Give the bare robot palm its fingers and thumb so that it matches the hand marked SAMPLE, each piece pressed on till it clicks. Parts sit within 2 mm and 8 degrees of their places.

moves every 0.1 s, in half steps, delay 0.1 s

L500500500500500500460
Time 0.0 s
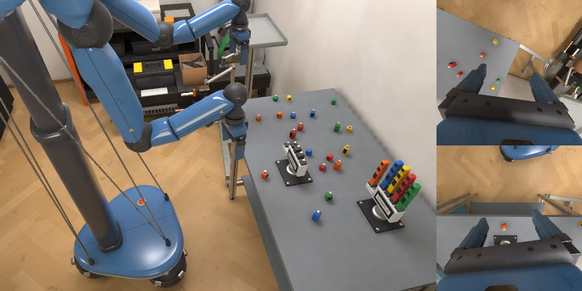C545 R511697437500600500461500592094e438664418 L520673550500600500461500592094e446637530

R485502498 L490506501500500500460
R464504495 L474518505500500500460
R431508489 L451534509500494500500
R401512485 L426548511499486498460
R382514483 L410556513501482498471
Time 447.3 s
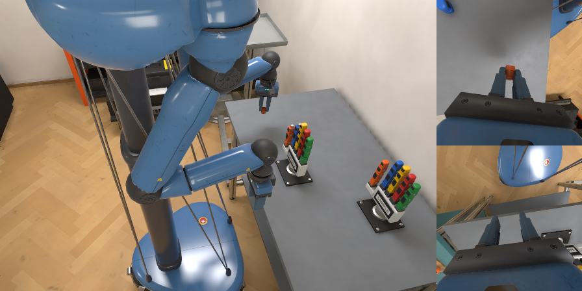C545 R529708389500600500479500598043e452655365 L550716513500600500401500517019e476668485

L508500461541520491500
L508508459540520487500
L508516459540522485500
L510524460540522485500
L511534462539522484500
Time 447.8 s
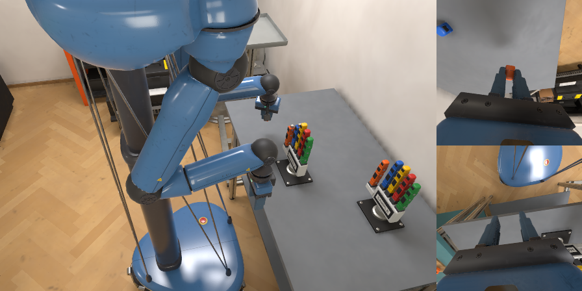C545 R529708389500600500479500598043e452655365 L552719502515591538407500537019e464667486

L511542462539522482500
L509546464535520483500
L509546471527516485500
L507538480518512489500
L503528487511508493500
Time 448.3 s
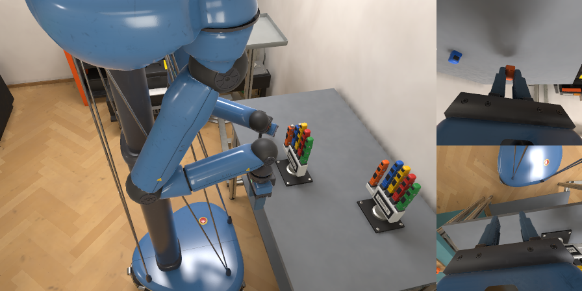C545 R529708389500600500479500598043e452655365 L555731493535573559415500552019e463667490

L500516492505504497500
hold
hold
hold
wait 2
L500508500
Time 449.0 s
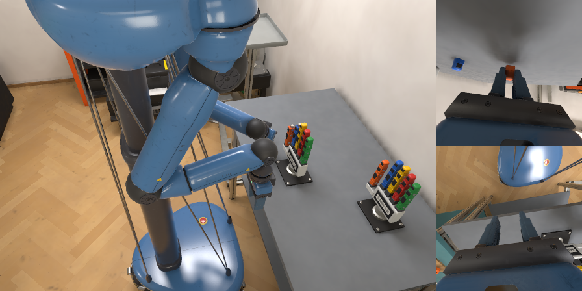C545 R529708389500600500479500598043e452655365 L555733492538571560415500553019e464667490

L500516500
L502516499
L500512500500500500523
hold
hold
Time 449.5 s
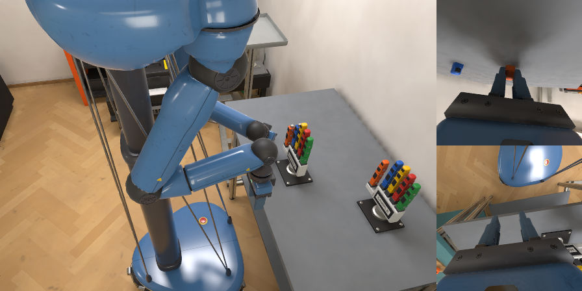C545 R529708389500600500479500598043e452655365 L555736492538570560415500553019e465667489

hold
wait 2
L500500500
hold
hold
L500478500
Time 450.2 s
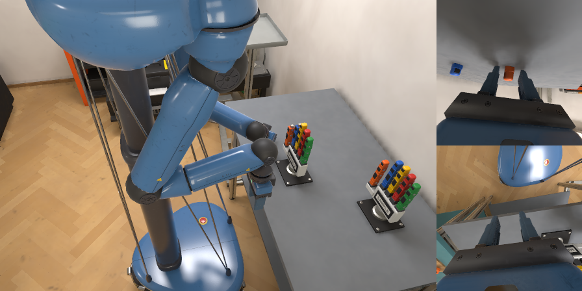C545 R529708389500600500479500598043e452655365 L555736492538571560415500553042e465667489

L500456500
L500446500
L500444500
L500456500
L500474500
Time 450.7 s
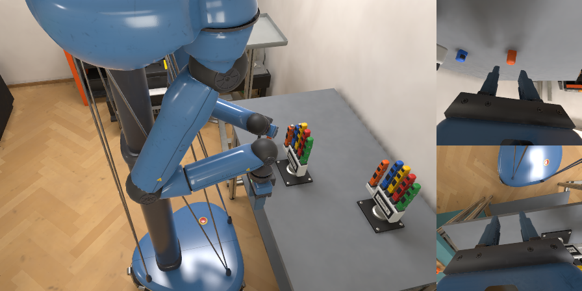C545 R529708389500600500479500598043e452655365 L555724492538571560415500553042e462667491

L501490502
hold
hold
hold
hold
L502496501495512503500
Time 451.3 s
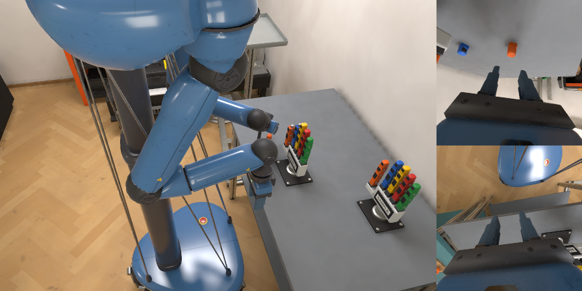C545 R529708389500600500479500598043e452655365 L555722492538571560415500553042e462667491

L503494503489528507500
L503494503485544514500
L502492501482556519500
L500492500484556519500
L499492502488548516500
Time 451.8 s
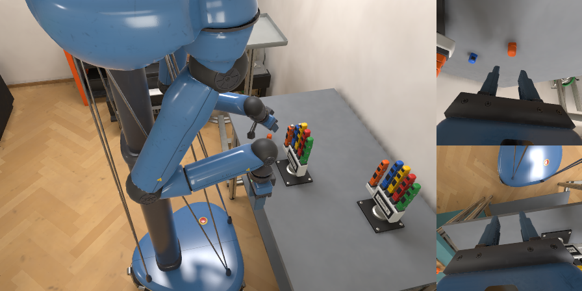C545 R529708389500600500479500598043e452655366 L556721493545582535440499580042e451665489

L501492502493534512500
L501494502496522509500
hold
hold
L500500500500500500500
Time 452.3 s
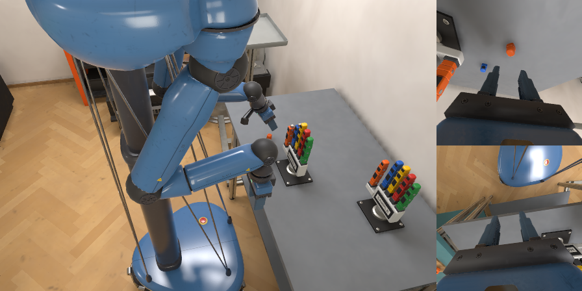C545 R529708389500600500479500598043e452655365 L556719493545587519460500592042e450664486

hold
R500498500
R500490500e500490500 L500490500e500490500
R500474500e500474500 L501472502e500472500
R500460500e500460500 L500460500e498460501
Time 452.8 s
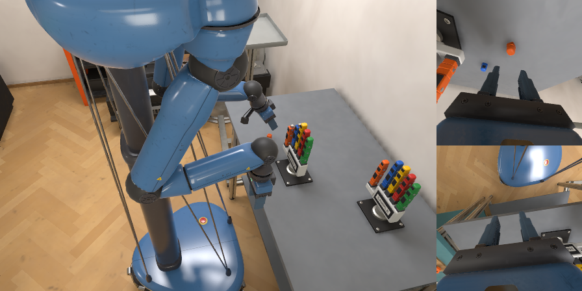C545 R529705389500600500479500598043e452652365 L556716493545587519461500592042e450662486

R500454500e500458500 L498456501e498458501
R500458500e500460500 L498458501e498460501
R500468500e500462500 L500466500e500462500
R500484500e500476500 L500484500e500478500
hold
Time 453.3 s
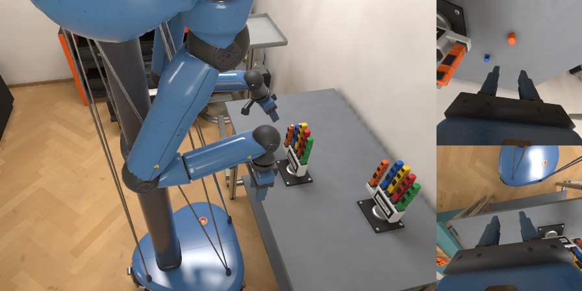C545 R529696389500600500479500598043e452642365 L556707493545587519461500592042e450652486

hold
hold
L500498500
hold
L501506498499508504500
L501516496496520509500
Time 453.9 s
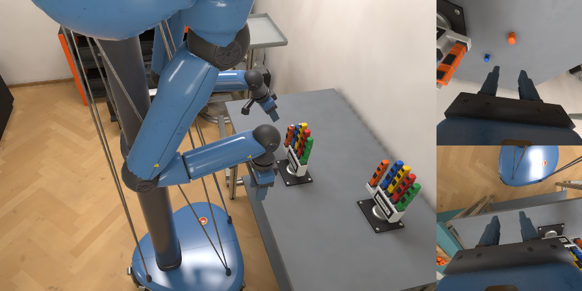C545 R529696389500600500479500598043e452642365 L556707493544588518463500593042e450652486

L501526496494534518500
L499532496494546526500
L497532497496554530500
L497530497497556530500
L498530499502556531500
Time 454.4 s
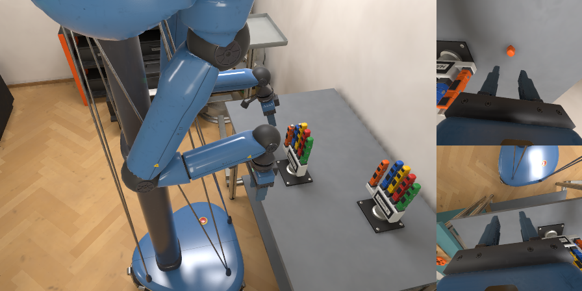C545 R529696389500600500479500598043e452642365 L555716492525597499506500600042e461654483

L498530501506556530500
L500528500507548527500
L500526500508540521500
L501522502506530515500
L501516502504518509500
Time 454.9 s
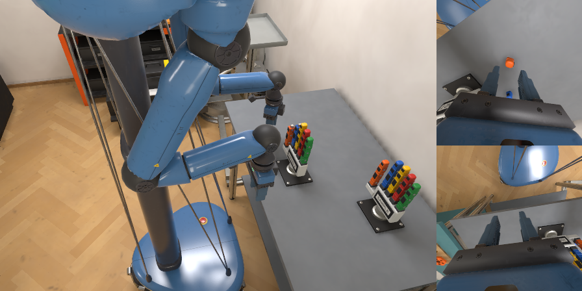C545 R529696389500600500479500598043e452642365 L555724492502600499547500588042e475655485

L502508499503508503500
hold
hold
hold
hold
L500520500
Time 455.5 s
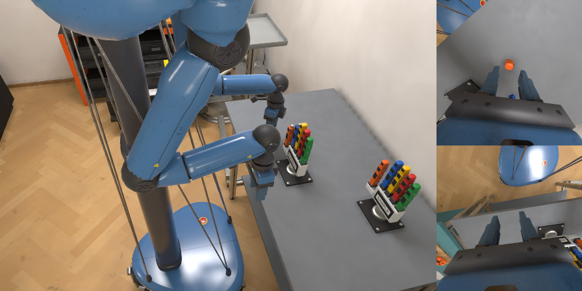C545 R529696389500600500479500598043e452642365 L555725492500600500550500587042e476655485

L501542502500502500500
L501552502
L501554502500502500490
L500540500
L500522500
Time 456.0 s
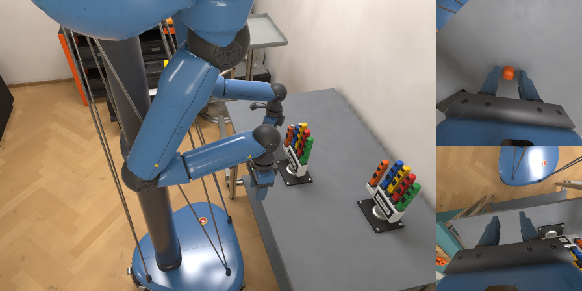C545 R529696389500600500479500598043e452642365 L555738493500600500551500586042e480655485

L500508500
L500502500
hold
L500500500500500500468
hold
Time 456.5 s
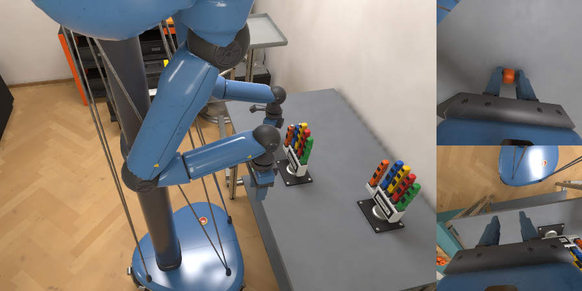C545 R529696389500600500479500598043e452642365 L555739493500600500551500586023e480655485

hold
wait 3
L503480495500486500500
L506456492500470500500
L510436489500448500500
L513426486500428500500
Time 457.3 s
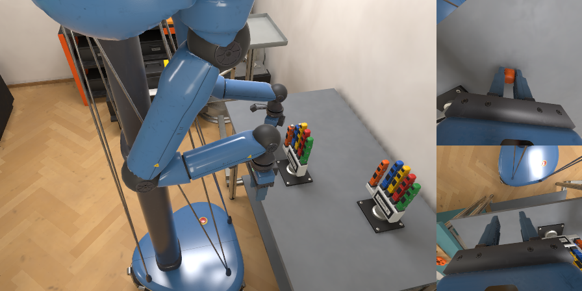C545 R529696389500600500479500598043e452642365 L557732491500600500536500593023e478655485

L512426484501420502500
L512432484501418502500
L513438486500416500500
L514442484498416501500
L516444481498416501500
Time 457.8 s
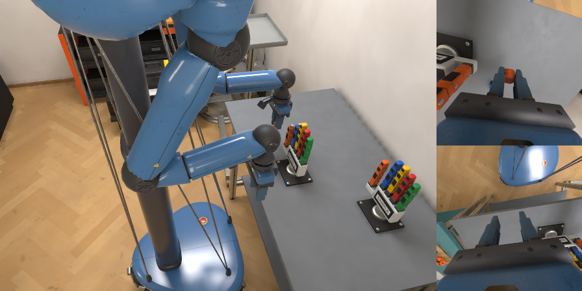C545 R529696389500600500479500598043e452642365 L560713487500600500460500592023e481655485

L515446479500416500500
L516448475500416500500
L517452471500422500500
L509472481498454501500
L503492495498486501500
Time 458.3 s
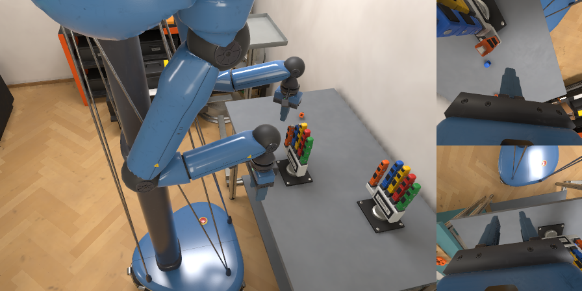C545 R529696389500600500479500598043e452642365 L564699481500600500408500540000e486655484

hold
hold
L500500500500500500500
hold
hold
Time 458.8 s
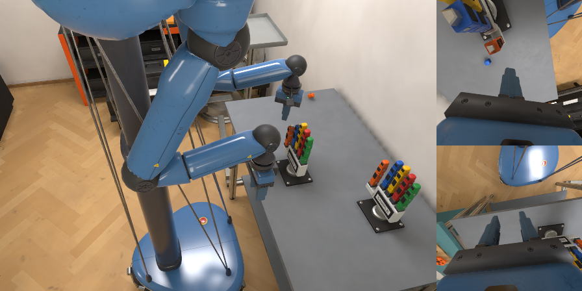C545 R529696389500600500479500598043e452642365 L565699481500600500407500537000e486655484

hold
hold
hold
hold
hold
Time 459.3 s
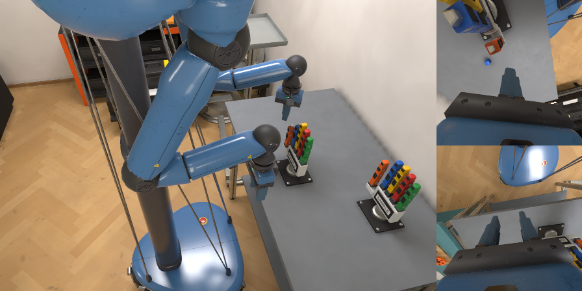C545 R529696389500600500479500598043e452642365 L565699480500600500407500537000e486655484

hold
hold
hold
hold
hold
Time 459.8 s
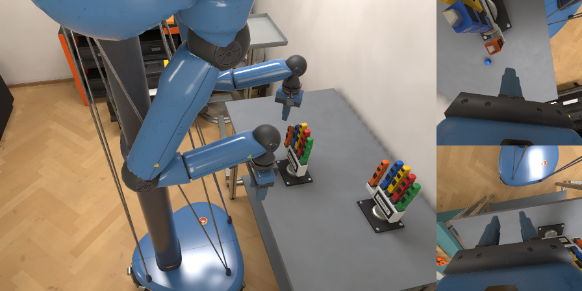C545 R529696389500600500479500598043e452642365 L565699480500600500407500537000e486655484

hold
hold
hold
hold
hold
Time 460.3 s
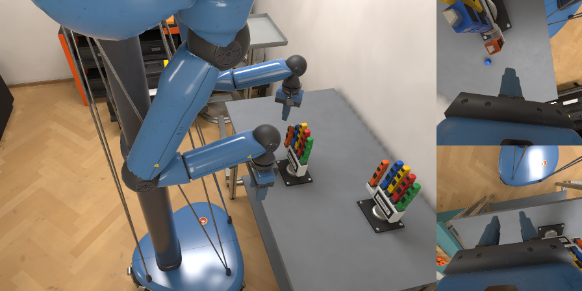C545 R529696389500600500479500598043e452642365 L565699480500600500407500537000e486655484

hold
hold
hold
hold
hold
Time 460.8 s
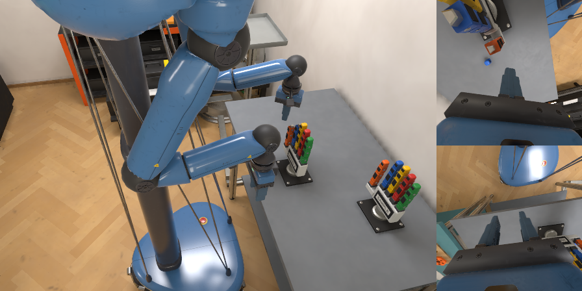C545 R529696389500600500479500598043e452642365 L565699480500600500407500537000e486655484

hold
hold
L497500511500502500540
L495500522500506500540
L493502537500510500540
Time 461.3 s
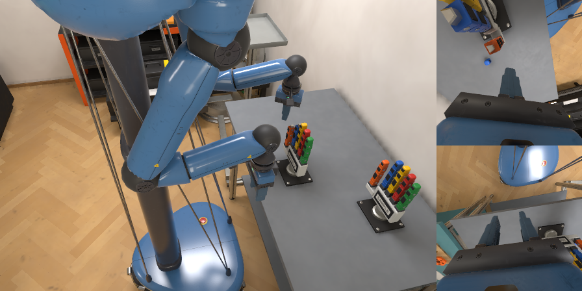C545 R529696389500600500479500598043e452642365 L564699482500600500408500539000e485655485

L490504550500514500540
L487506568500520500536
L485506583500524500500
L483506591500524500500
L482508596502526499500
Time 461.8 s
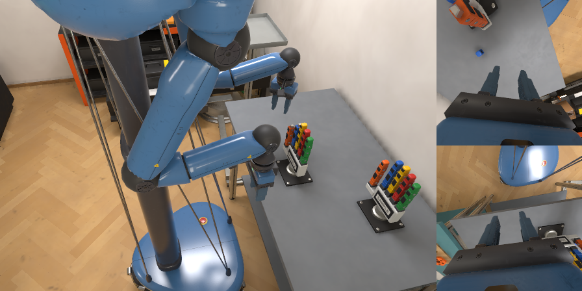C545 R529696389500600500479500598043e452642365 L561700500500600499416501554042e483655487

L480508598502526499500
L480508596502526499500
L482508596502528501500
L482508598502528501500
L482506598502526499500
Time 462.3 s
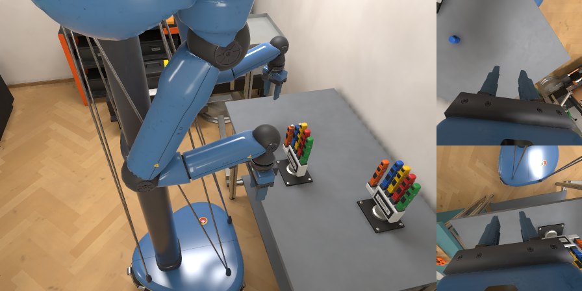C545 R529696389500600500479500598043e452642366 L556703527500600499433500574042e486654491

L482508598502526499500
L482508598502528499500
L482506598502528501500
L482506598502526501500
L482508598500526500500
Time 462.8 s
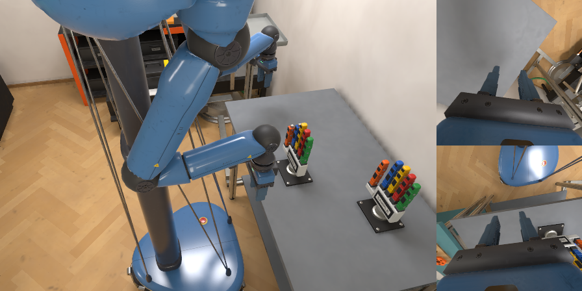C545 R529696389500600500479500598043e452642366 L550705554500600500454500589042e492652502

L484508595500526500500
L484506587502524499500
L486504574502520499500
L489502559502516499500
L492500541502512501500
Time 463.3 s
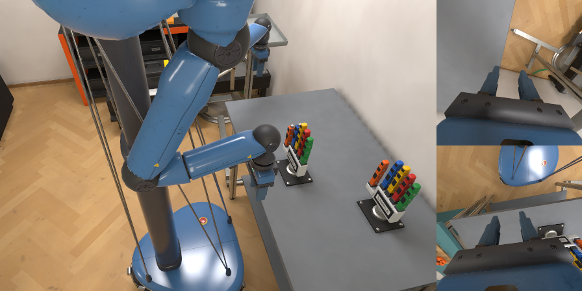C545 R529696389500600500479500598043e452642366 L546707577500600499475501597042e498647515

L494500526502508501500
hold
L501500502
hold
hold
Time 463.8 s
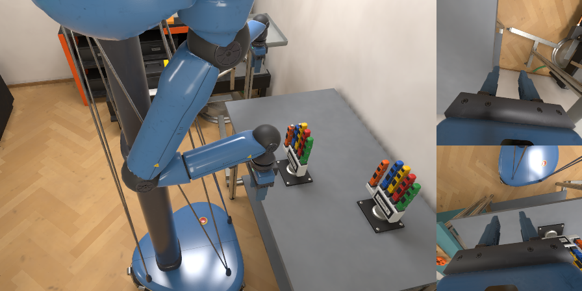C545 R529696389500600500479500598043e452642365 L545707582500600500480500598042e498646517

hold
L508504481499506498500
L520508458499512496500
L533512429500524494500
L543514406501534489500
L547516395499542488500
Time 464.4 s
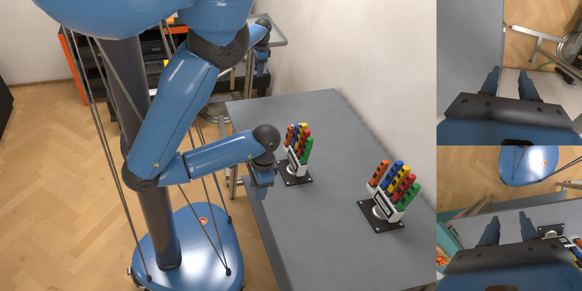C545 R529696389500600500479500598043e452642365 L551710571504600500493500600042e496650508

L549516394498548486500
L549518396496552486500
L547518395494554485500
L549516394493556483500
L548516392492556484500
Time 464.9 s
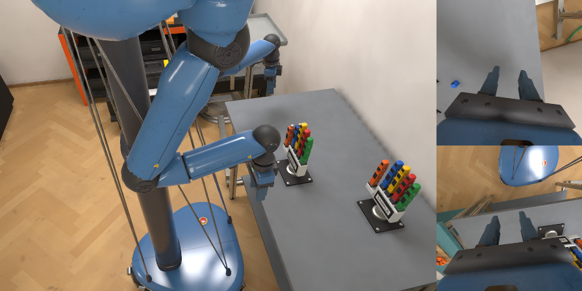C545 R529696389500600500479500598043e452642365 L564714541515599493541500591042e491653496

L548516390490556486500
L548514390489556488500
L546514391487554489500
L544516393487552489500
L544516393488548493500
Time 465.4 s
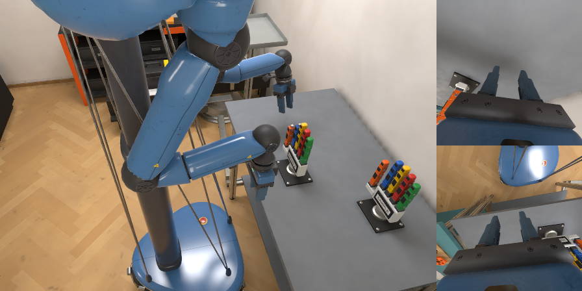C545 R529696389500600500479500598043e452642365 L577719510518595474581500558042e495653493

L543516396488542495500
L538514407490532494500
L530512424493524496500
L520508449496516499500
L513504472496508499500
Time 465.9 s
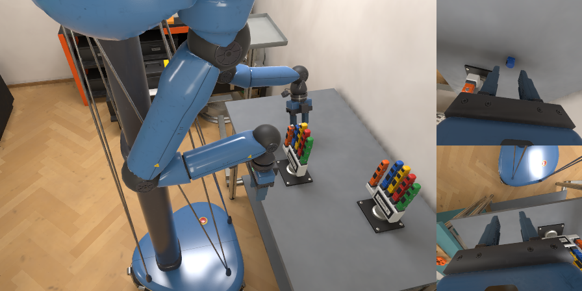C545 R529696389500600500479500598043e452642365 L587723485511592462596500529042e505650491

L507500488
L501500498
L500500500500500500500
hold
hold
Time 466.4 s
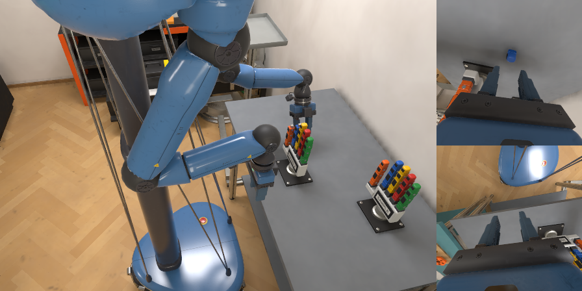C545 R529696389500600500479500598043e452642365 L588723483510591460596500526042e506650491

L500520500
L498542501
L498552501502502499500
L501552502502502499490
L501540502
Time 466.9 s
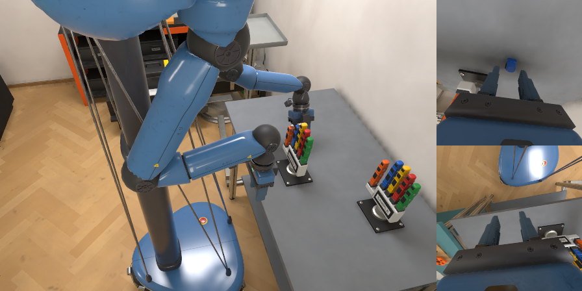C545 R529696389500600500479500598043e452642365 L588734483510591461597500525042e510648492

L500522500
L498510501
hold
L500498500
L500498500500500500468
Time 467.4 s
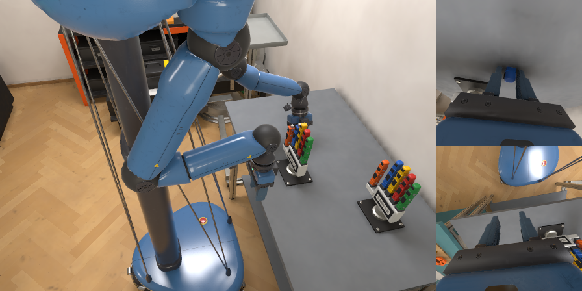C545 R529696389500600500479500598043e452642365 L587737483510591461597500526032e512647492

L500500500
hold
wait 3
L499486496
L496470493
L491452490
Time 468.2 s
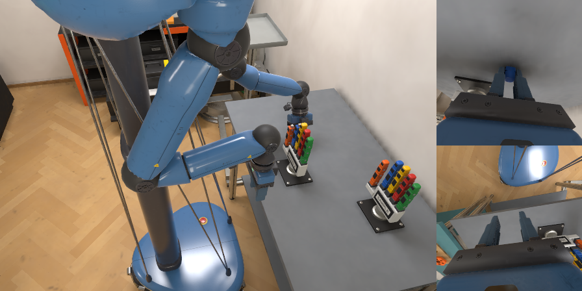C545 R529696389500600500479500598043e452642365 L587735483510592461597500526023e509648491

L488436487
L485430483498502501500
L485428481
L487428481500502500500
L489430482500504500500
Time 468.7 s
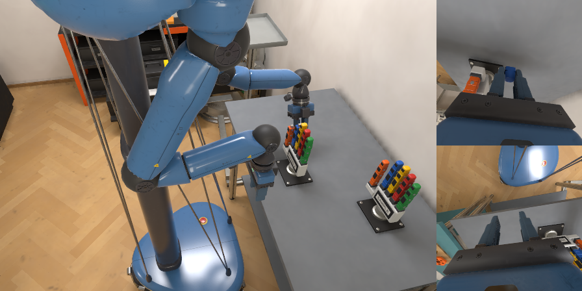C545 R529696389500600500479500598043e452642365 L584717479510591461597500525023e499652489

L487430481
L486430479
L486432477498502501500
L485432475
L482434472499502502500
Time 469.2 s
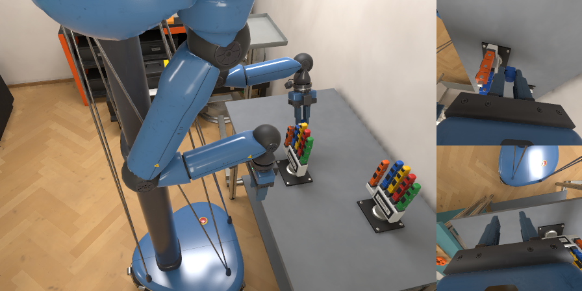C545 R529696389500600500479500598043e452642365 L580698473510591461597499523023e495653487

L482436470501502502500
L480442462500502500500
L478450456498502501500
L480464454
L482478455
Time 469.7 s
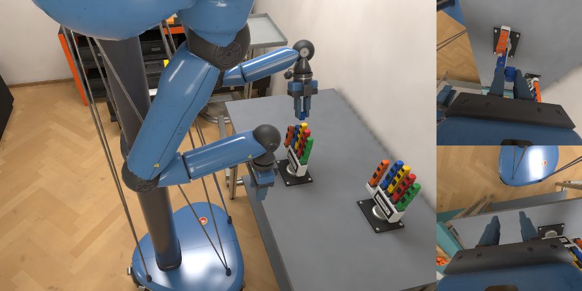C545 R529696389500600500479500598043e452642365 L575682463509591460598500522023e493653485

L487490466
L492496479
L497500490
hold
hold
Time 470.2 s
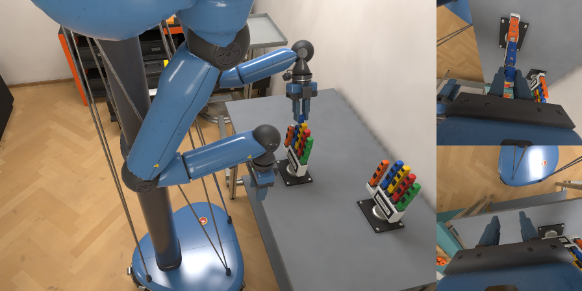C545 R529696389500600500479500598043e452642365 L572680456509591460598500521023e492654484

hold
L501508498
L501516496
L501516496
L502512499
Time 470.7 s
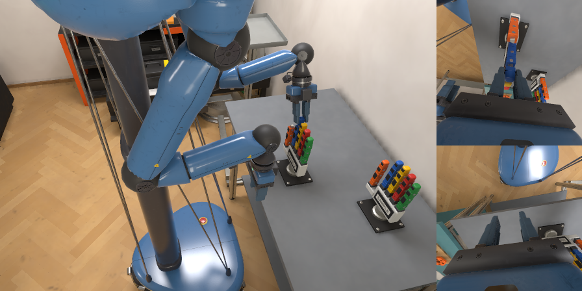C545 R529696389500600500479500598043e452642365 L572683455509591460598500521023e492654484

L499508502
L496508501
L499504496
L500500492
L501506496500502500500
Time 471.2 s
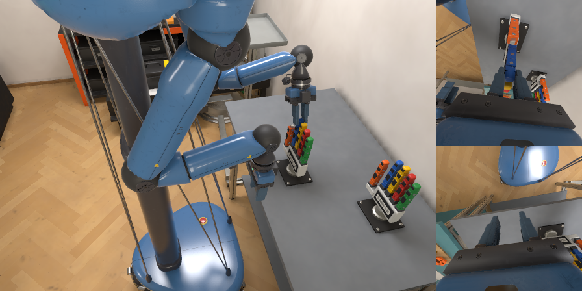C545 R529696389500600500479500598043e452642365 L572684455509591460598500522023e491654484

L500510500
L500508500
hold
hold
hold
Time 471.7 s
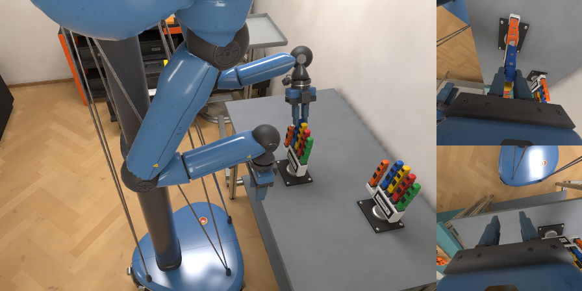C545 R528696389500600500479500598043e452642365 L572685455509591460598499521022e491654484

L501514498
L501520496
L499520496
L499516496
L499506498
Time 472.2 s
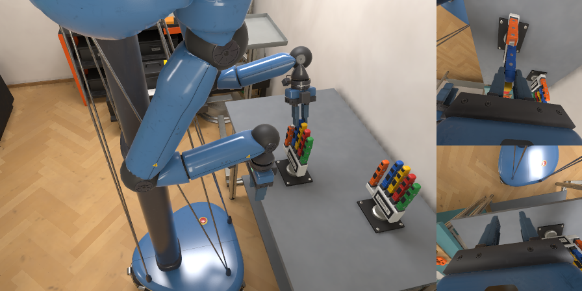C545 R528696389500600500479500598043e452642365 L572685455510591460598499521022e491654484

L500496500
L500494500
hold
hold
L498494501500500500520
